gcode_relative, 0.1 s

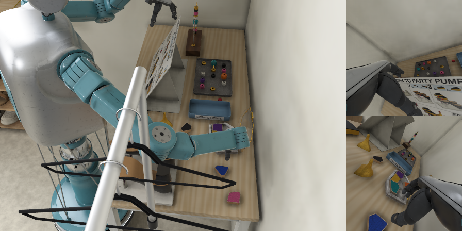R 463 -501 77, 0 0 -100, 70 71 0, 59, tips 15 10 124, 22 84 125, 4 84 126. L 532 60 345, 0 0 -100, -100 0 0, 96, tips 15 12 123, 21 -106 124, 4 -106 125. Base. Camera -145 -1023 1064, 39 58 -72, 83 -56 0

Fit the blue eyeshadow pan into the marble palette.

T1 G91 G1 X-12.3 Y-8.6 Z-4.9 A0.1 B-0.1 C3.1 S59.3
